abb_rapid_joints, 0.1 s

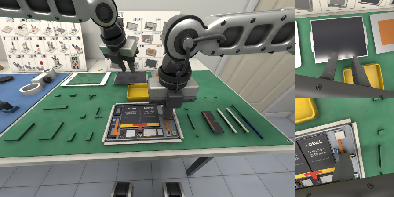R joints 113 28 -94 119 -69 86 -93, 321 -58 17, 0 -1 -100, 4 -100 1, 0. L joints 127 28 -113 97 103 -66 48, 514 81 78, 41 -12 -91, -29 -96 0, 30. Torso joints 162. Base. Head 0 41. Camera 124 0 259, 75 0 -66, 0 -100 0
T_ROB_R: MoveAbsJ [113.3,28.1,-94.3,119.2,-68.7,86.4,-92.9], vmax, fine, tool0;
T_ROB_R: g_MoveTo 0.0;
T_ROB_L: MoveAbsJ [127.2,28.2,-113.2,96.8,103.1,-65.9,47.8], vmax, fine, tool0;
T_ROB_L: g_MoveTo 30.0;
Set_torso [162.3];
Set_base [0.0,0.0,0.0];
Set_head [0.0,41.4];

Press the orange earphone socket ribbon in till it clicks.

T_ROB_R: MoveAbsJ [113.0,27.9,-96.2,120.0,-70.0,84.5,-92.6], vmax, fine, tool0;
T_ROB_L: MoveAbsJ [127.1,28.1,-113.2,96.6,103.2,-65.9,47.7], vmax, fine, tool0;
Set_base [0.1,0.0,0.0];
